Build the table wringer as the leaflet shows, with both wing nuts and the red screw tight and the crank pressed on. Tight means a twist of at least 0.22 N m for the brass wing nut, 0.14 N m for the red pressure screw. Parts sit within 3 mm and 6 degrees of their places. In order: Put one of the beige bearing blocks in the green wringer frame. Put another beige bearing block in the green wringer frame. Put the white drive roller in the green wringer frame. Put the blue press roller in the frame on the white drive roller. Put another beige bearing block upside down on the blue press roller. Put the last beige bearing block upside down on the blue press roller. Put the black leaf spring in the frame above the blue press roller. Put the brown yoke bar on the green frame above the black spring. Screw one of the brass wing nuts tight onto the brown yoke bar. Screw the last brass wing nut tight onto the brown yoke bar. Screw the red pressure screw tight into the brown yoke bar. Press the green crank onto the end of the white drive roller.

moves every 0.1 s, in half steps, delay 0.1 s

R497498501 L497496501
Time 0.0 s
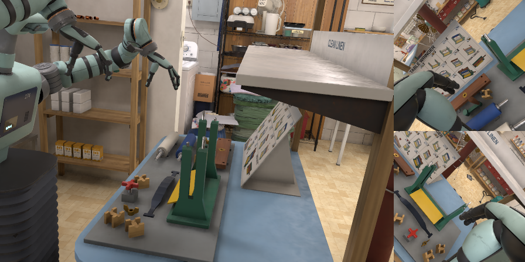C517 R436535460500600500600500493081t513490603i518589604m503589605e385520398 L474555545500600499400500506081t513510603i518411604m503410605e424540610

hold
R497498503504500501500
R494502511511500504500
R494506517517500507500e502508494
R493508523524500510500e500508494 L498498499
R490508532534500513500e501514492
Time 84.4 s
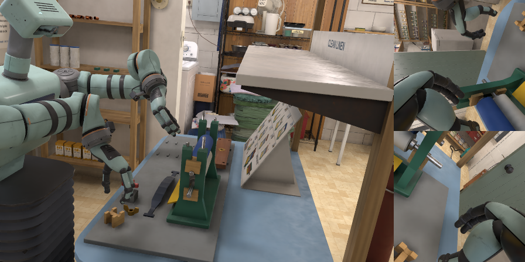C517 R461596426499600496582499442047t513509605i518569605m503569605e407548375 L491567463564577497505500600041t513488605i517434605m503434605e464558555

R497514541470498520500 L494502603500478519500
R499514544470498522500 L493500599501478517500e484498577
R499514544470498520500e562466587 L494498584500482515500
R498516539473498519500e550464586 L496498564500486513500
R494528525481500515500e537482569 L497498535502490507500
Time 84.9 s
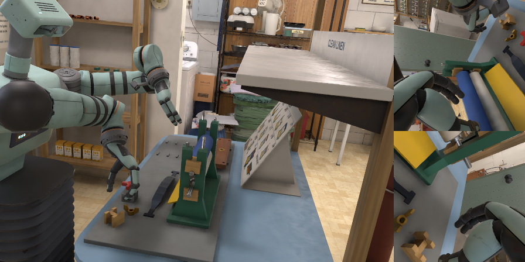C517 R461601438478591465583499445047t513509605i518569605m503569605e427540396 L490568492550586508484500599040t513487605i517434605m503434605e460557577

R492538512489500509500e524500542 L499498510501496503500
R495526503495498503500e514504523 L499496497
Re505508504
hold
hold
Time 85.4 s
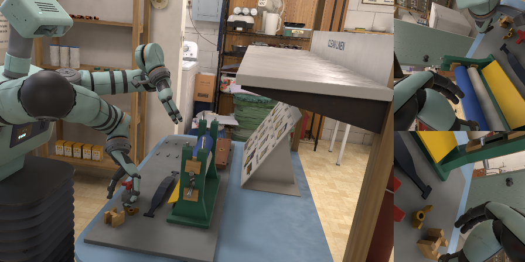C517 R460607440473586458584499445047t513509605i518569605m503569605e433537407 L490568495548587510482499598040t513487605i517434605m503434605e459556580

hold
hold
hold
L499498497
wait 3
R493516496
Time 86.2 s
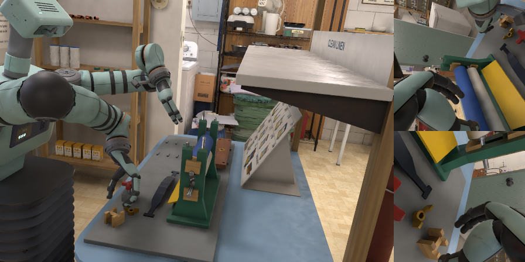C517 R460607440473587458584499445047t513509605i518569605m503569605e433537407 L490568495548587510482499598040t513487605i517434605m503434605e459556580

R490534491500502500500
R490536491
R494530492500500500500
R494524494
R495518496
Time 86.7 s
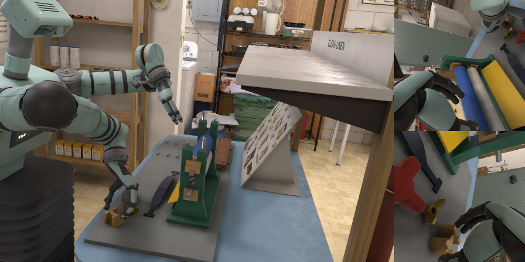C517 R459615438473586458583499444047t513509605i518569605m503569605e434542406 L490568495548587510482499598040t513487605i517434605m503434605e459556580

R495510496
hold
hold
Rt500503500i500497500m500497500
Rt500505500i500495500m500495500
Ri500495500m500495500
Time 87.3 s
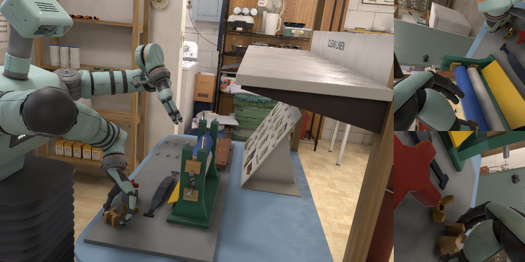C517 R458618438473586458583499445046t513510605i518568605m503569605e434544405 L490568495548587510482499598040t513487605i517434605m503434605e459556580

Rt500505500i500495500m500495500
Rt500504500i500495500m500495500
Rt500504500i500494500m500495500
Rt500504500i500494500m500495500
Rt500500499i500499500m500495500
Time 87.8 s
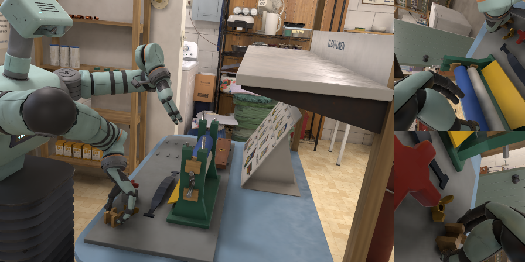C517 R458618438473586458583499445033t513516605i518561606m503561605e434544405 L490568495548587510482499598040t513487605i517434605m503434605e459556580

Rt500505499i499497499m500499499
Rt501513498i499493498m500498499
Rt501520496i499488497m501496498
Rt501520495i500488497m501494498
R497494501t501520495i500486496m500493498
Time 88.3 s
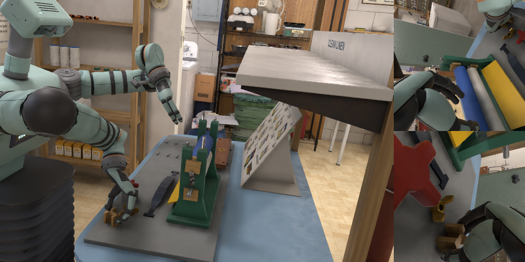C517 R458618438473586458583499445029t513518605i518558605m503559605e434544405 L490568495548587510482499598040t513487605i517434605m503434605e459556580

R497480501e498498499
R498464499e493486496
R499456497t502520495e490476497
R498456499e490476497
R498472499
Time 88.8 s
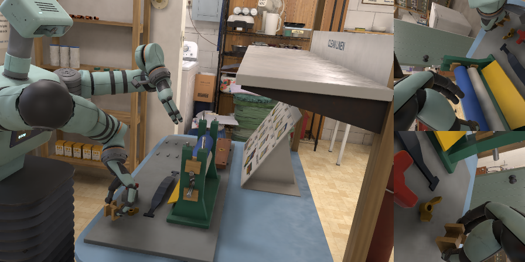C517 R458611437473587458583499445028t512518605i518558605m503559605e433540404 L490568495548587510482499598040t513487605i517434605m503434605e459556580

hold
hold
hold
hold
R507490519508500494500
R517482537518500489500
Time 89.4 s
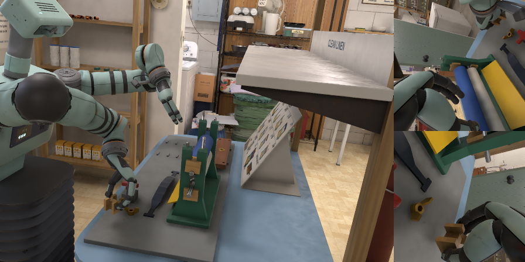C517 R458608437473586458583499445028t513518605i518558605m503559605e432538404 L490568495548587510482499598040t513487605i517434605m503434605e459556580

R523476547524500485500
R525474552530500480500
R527472553530500478500e502518492
R529472553530500480500e506524496
R527474553531500481500
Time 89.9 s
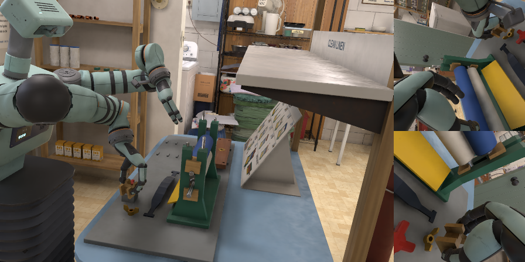C517 R466603451487597479583499444028t513518605i518558605m503559605e432539404 L490568495548587510482499598040t513487605i517434605m503434605e459556580

R527476553532500479500
R525478552532498479500
R523480554532498479500
R518486554530500478500
R514494555530500480500
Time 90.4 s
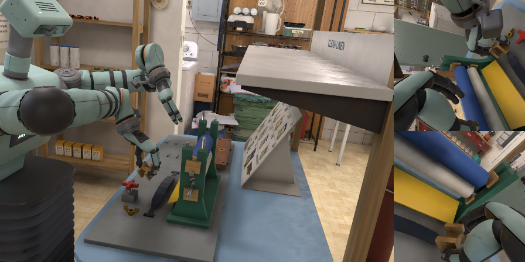C517 R474597466506599508583500444028t513518605i518558605m503559605e434544404 L490568495548587510482499598040t513487605i517434605m503434605e459556580

R508504559531500481500
R502512559532500479500
R496518559532498479500e513560511
R489524561532498479500e513602513
R489528561532498479500e504658520
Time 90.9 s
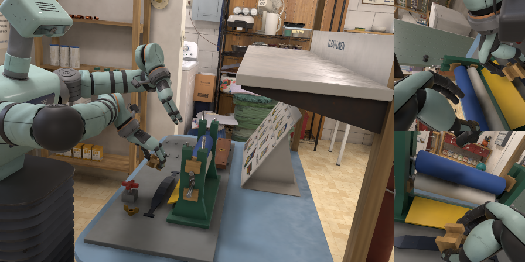C517 R477600484524590536583500444028t513518605i518558605m503559605e438555408 L490568495548587510482499598040t513487605i517434605m503434605e459556580

R489528561532500479500e491668529
R487530559532502479500e480642536
R486528563532500479500e473616538
R484526562530500478500e469596536
R483526558528500479500e467582536
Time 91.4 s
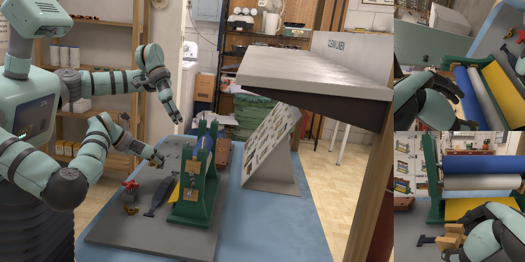C517 R476607502539570560583501445028t512518605i518558605m503559605e435592417 L490568495548587510482499598040t513487605i517434605m503434605e459556580

R488522549525500483500e469566530
R492518537521500488500e476548522
R496510520511500491500e486524510
R496502507
hold
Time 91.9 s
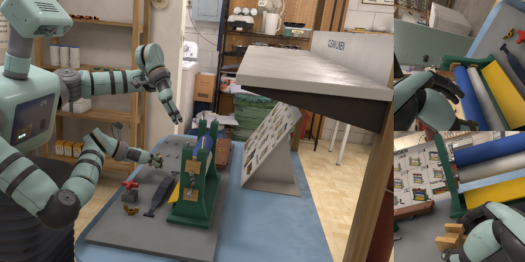C517 R474613514548551572583500444028t512518605i518558605m503559605e428608425 L490568495548587510482499598040t513487605i517434605m503434605e459556580

hold
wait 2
R499498497
hold
R499498497
Rt503520495
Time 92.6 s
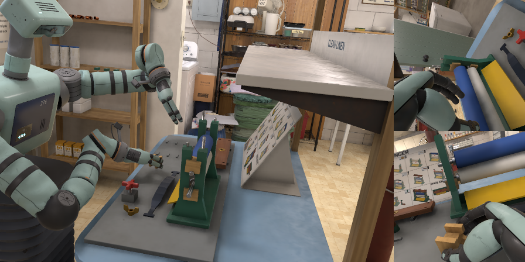C517 R474613514548550572583500444028t512518605i518558605m503559605e428608424 L490568495548587510482499598040t513487605i517434605m503434605e459556580

hold
hold
R498510499503500503500e490516499
R500522500505500504500e479530501
R500520500e479528501
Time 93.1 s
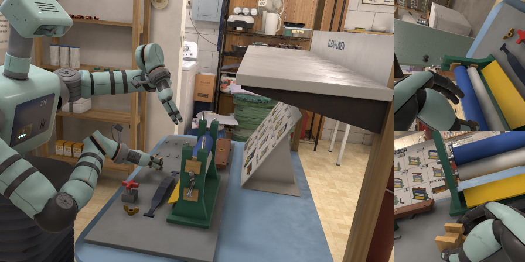C517 R474614514547550572583501444028t513518605i518558605m503558605e427609424 L490568495548587510482499598040t513487605i517434605m503434605e459556580

R498512499t501515496i499490497m501495498e485518501
R498506499t500505499i500497499m500498499
R498500499t500499500i500501500m500501500
Rt500499500m500502500
Rt500499500i500502500m500502500
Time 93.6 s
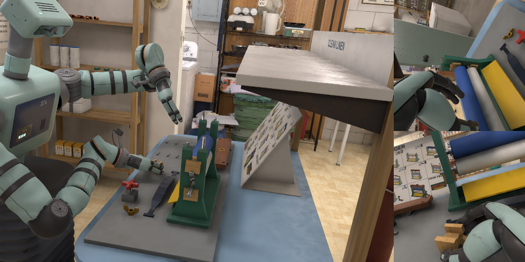C517 R474618514547550573583502445031t513516605i518559605m503559605e424614425 L490568495548587510482499598040t513487605i517434605m503434605e459556580

Rt500498500i500502500m500502500
Rt500495500i500507500m500506500
Rt500493500i500509500m500509500
Rt500495500m500507500
hold
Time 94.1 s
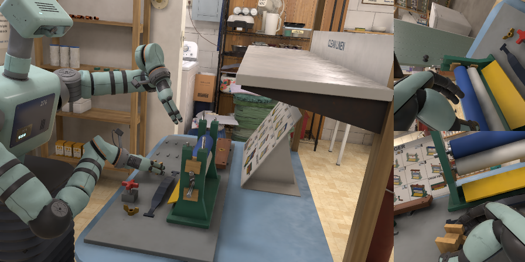C517 R474618514547550573583502445045t513510605i518567605m503567605e424614425 L490568495548587510482499598040t513487605i517434605m503434605e459556580

Ri499501500
hold
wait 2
R492478491e492508499 L494506506495494509500
R488460484e480520502 L493514515488490517500m500499500
R487458483e479522506 L491520520484486522500
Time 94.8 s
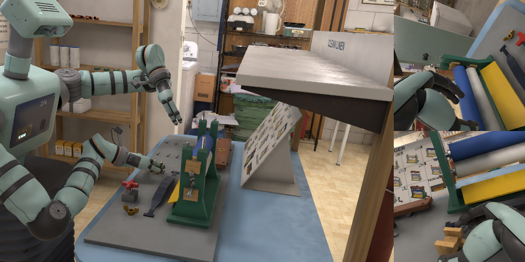C517 R474615512547550573583503445048t513509605i517569605m503569605e423615425 L489570496543590508479501598040t513487605i517434605m503434605e459556581

R489462482e479522508 L491524522481484525500t500501500i500499500
R497468463495500503500e477522499 L492524525481482527500
R507474439489500507500e475518486 L492526525483482528500m500499500
R510474417484500510500 L491526522481482527500
R508472404482500511500 L491526522481482527500t500501500i500499500
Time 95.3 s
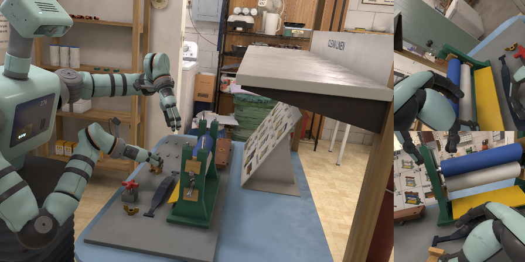C517 R473608503545554571583503445048t513509605i517569605m503569605e416621424 L487577501521598498464510593042t513488605i517434605m503433605e455562590

R509468400480498510500e504478442 L491528522483484528500
R510464396480498510500e510466438 L493528523481484527500t500501500m500499500
R507464395479500512500e506464437 L494526525481482527500
R500464395479500512500e502460435 L492526525483482528500t500501500i500499500
R489464398479498512500e495456431 L490526524481482527500
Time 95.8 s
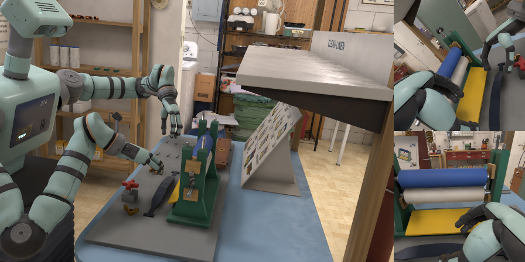C517 R475600475537571560584502446048t513509605i517569605m503569605e416615409 L484585508496598481445514582043t513489605i517433605m503432605e448569600

R480466399479498512500 L489526526481482527500t500501500m500499500
R473468401479500512500 L491526527481484527500
R469470402479500512500 L492528525481484527500t500501500i500499500
R464470402479498512500 L492528525483482528500
R460470401479498512500e454442428 L490526524482482530500t500501500i500499500
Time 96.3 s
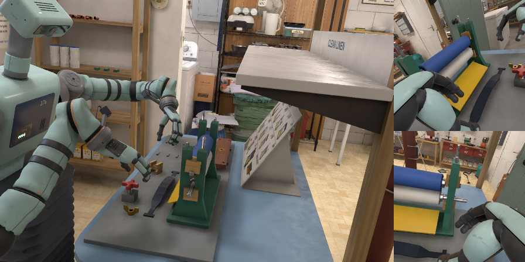C517 R469592447528585546585501447048t513509605i517569605m503569605e410602388 L482593514476589461429511569045t513490605i517432605m503431605e440574609

R457470404479500512500e448446439 L490526524481482527500
R459470411481500513500e448450447 L490530524481484525500
R466472424484500512500e453458462 L487538515488488519500
R475480440487500508500 L487546502492492512500
R486488464492500506500 L492528499
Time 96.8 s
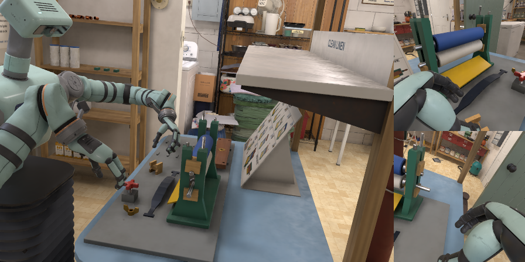C517 R458584420517594529585500448048t513509605i517569605m503569605e396588372 L479603519463572442417502556046t513490605i517431605m503431605e431580615

L496508499499500502500
L498498499
hold
L498498499
L495514496
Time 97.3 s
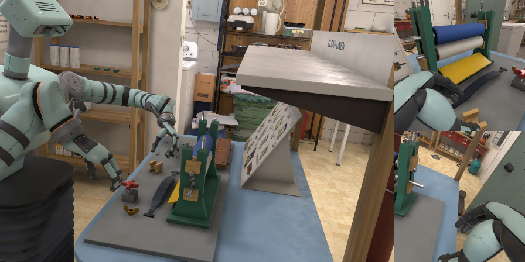C517 R457583417515595527585501448048t513509605i517569605m503569605e393586370 L478606519462571441416501555046t513490605i517431605m503431605e430582616

L494528494503498499500
L494528494
L494524494
L496520494
L496516494
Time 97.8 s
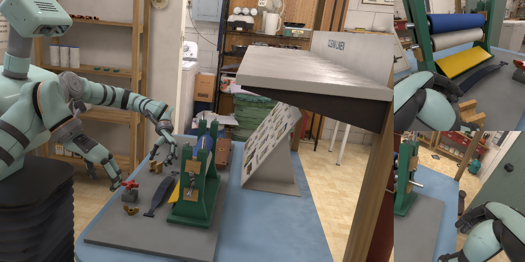C517 R457584417515595527585501448048t513509605i517569605m503569605e393586370 L477613518462572441416501554046t513490605i517431605m503431605e429585615

L497508497
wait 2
Lt500497500i500503500m501503500
Lt500495500i500505500m501505500
Li500505500m500505500
Lt500495500i500505500m500505500
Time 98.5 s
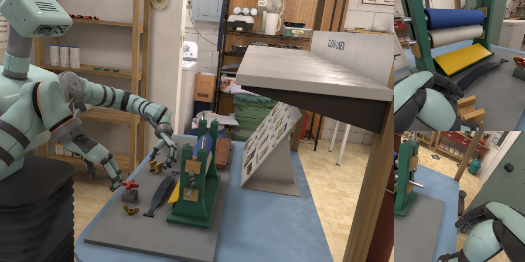C517 R457583417515595527585501448048t513509605i517569605m503569605e393586370 L477615517462572441416501554042t513488605i517433605m504434605e429587614

Lt500496500i500505500m500505500
Lt500495500i500505500m500505500
Lt500495500i500504500m500505500
Lt500500499i500505500m499500500
Lt500492498i500503499m500502499
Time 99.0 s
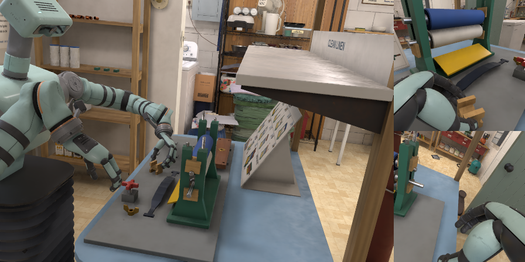C517 R457584417515595527585501448048t513509605i517569605m503569605e393586370 L477615517462572441416501554031t513483605i517440605m504440605e429587614

Lt501484496i500507498m500504498
L497494501t502478495i500510497m501506498
L497480501t502480495i500511497m500507498
L498464499t501481495i500512497
L498458499
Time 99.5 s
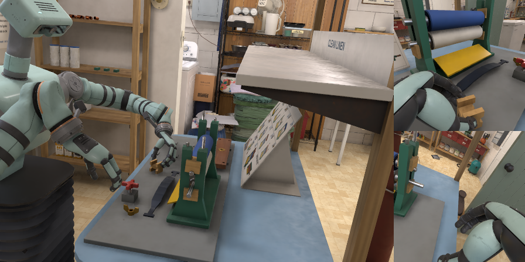C517 R457584417515595527585501448048t513509605i517569605m503569605e393586370 L477614517462572441416501554028t513481604i518441605m504440605e429586614

L498460499
L498474499
L497490501
hold
hold
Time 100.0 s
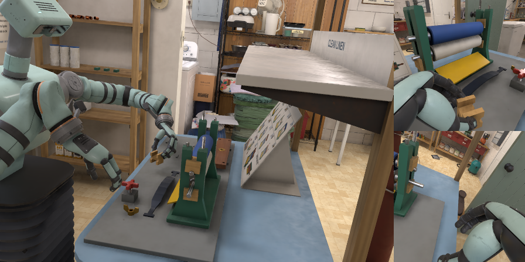C517 R457584417515595527585501448048t513509605i517569605m503569605e393586370 L477606517463572441416501554028t513481604i518441605m503440605e431582615

R509504530496496501500t500501500 L505482497505506491500
R521512564491490501500e563494527 L513464494509514484500
R534516583489488501500m500499500e583498542 L517454493513516479500
R539518595487486502500m501500500e592498555 L520448492516518476500
R541520601487484502500t500504500i500497500m500499500e594500568 L520444492517520474500
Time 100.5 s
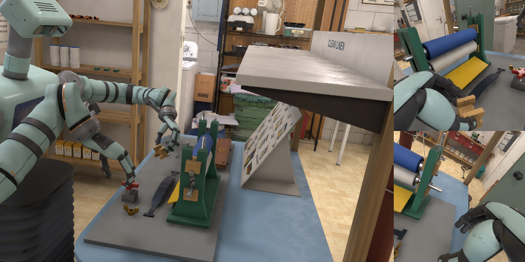C517 R463587431512597521589499454047t513509605i517569605m503569605e404584375 L480599516467581451422506563028t513481604i518441605m503440605e435579612

R540522603487484500500t500502500i500499500m500499500e586500572 L518446489517520472500
R538524603487486500500t500505500i500497500m500498500 L519446487517520472500
R540524599489486501500t499500500i501500500m500500501e568494577 L518444489515520473500
R541524600489484503500m500499500e559500584 L520442492515520473500
R541522600487484502500i501500500e553514595 L520442492517518474500
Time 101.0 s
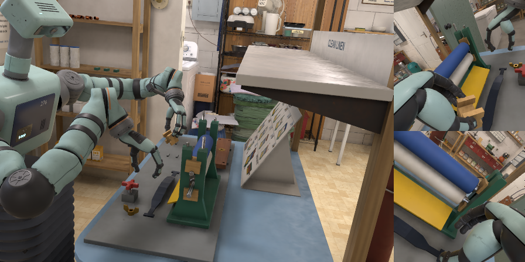C517 R475595458507599509594496467043t513513605i518567605m503568606e427581394 L487585514482594470439513578028t513481604i518441605m503440605e444571605

R539520601487484500500i500499500e545522601 L517444493517518472500
R535524593489486501500e534524595 L517446493517520472500
R522534568492490499500i499500500 L520444492517520474500
R510542541496492499500 L518444489515520473500
R501528517 L517446487516518471500
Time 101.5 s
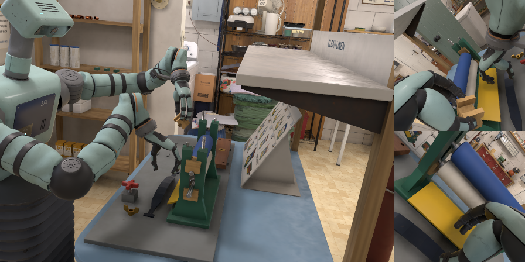C517 R485603480505600498598495479043t512512605i518567605m503567605e438584418 L494570513503599488459513590028t513481604i518441605m503440605e451562597

R497508503 L517446487517518472500
L516446488517520474500
L518448491517520474500
L520456492516520471500
L518464491512520470500
